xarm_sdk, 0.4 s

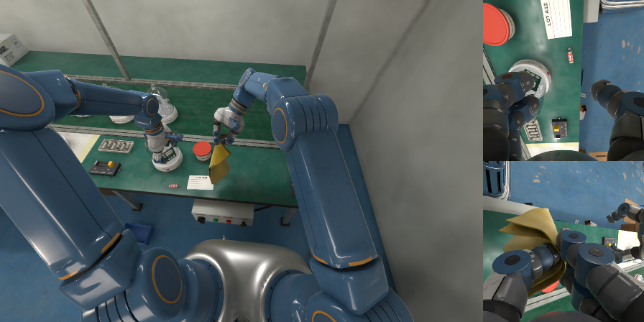R 493 136 322, -47 51 -73, 0 82 57, 0, tips 0 -15 115, 16 2 117, -17 2 117. L 459 332 267, 0 0 -100, -100 0 0, 56, tips 0 40 116, 15 -39 117, -15 -38 117. Camera 51 7 849, 56 6 -83, 10 -99 0
right.set_servo_cartesian([493.3, 135.7, 321.7, 141.8, -22.7, -163.4])
right.set_gripper_position(0)
right.move_thumb(0.0, -14.8, 115.2)
right.move_index(16.4, 1.9, 116.6)
right.move_middle(-16.6, 1.7, 116.5)
left.set_servo_cartesian([459.5, 332.1, 267.4, -179.8, -0.2, -90.1])
left.set_gripper_position(416)
left.move_thumb(0.0, 40.0, 115.9)
left.move_index(15.1, -39.0, 117.0)
left.move_middle(-15.2, -38.2, 117.2)

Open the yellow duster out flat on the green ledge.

right.set_servo_cartesian([493.3, 135.7, 321.8, 141.8, -22.7, -163.4])
right.move_thumb(0.0, -12.5, 113.7)
right.move_index(15.4, -0.6, 115.4)
right.move_middle(-15.4, -0.6, 115.4)
left.set_servo_cartesian([459.3, 332.0, 267.5, -179.8, -0.2, -90.1])
left.set_gripper_position(418)
left.move_thumb(0.0, 40.2, 115.9)
left.move_index(15.2, -39.0, 117.0)
left.move_middle(-15.0, -38.7, 117.0)
